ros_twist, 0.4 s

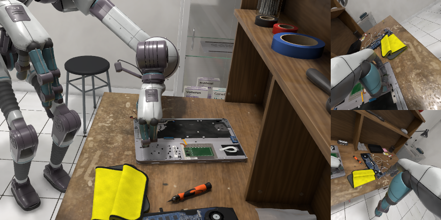R 802 -296 277, 0 0 -100, 100 0 0, 119, tips 21 -13 152, 30 130 154, 6 130 155. L 839 -16 27, -1 0 -100, -81 58 1, 1, tips 24 -42 133, 27 -71 136, 9 -54 81. Camera 1438 -566 598, -60 63 -49, 69 72 6

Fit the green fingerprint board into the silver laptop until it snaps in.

right_twist: {linear: {x: 0.000, y: 0.000, z: 0.000}, angular: {x: 0.00, y: 0.00, z: 0.00}}
right_gripper: {position: 0.119}
right_thumb: {thumb_x: 0.000, thumb_y: 0.000, thumb_z: 0.000}
right_index: {index_x: 0.000, index_y: 0.000, index_z: 0.000}
right_middle: {middle_x: 0.000, middle_y: 0.000, middle_z: 0.000}
left_twist: {linear: {x: 0.010, y: 0.004, z: -0.029}, angular: {x: 0.00, y: 0.00, z: 0.02}}
left_gripper: {position: 0.000}
left_thumb: {thumb_x: 0.000, thumb_y: 0.000, thumb_z: 0.000}
left_index: {index_x: 0.000, index_y: 0.000, index_z: 0.000}
left_middle: {middle_x: 0.000, middle_y: 0.000, middle_z: 0.000}
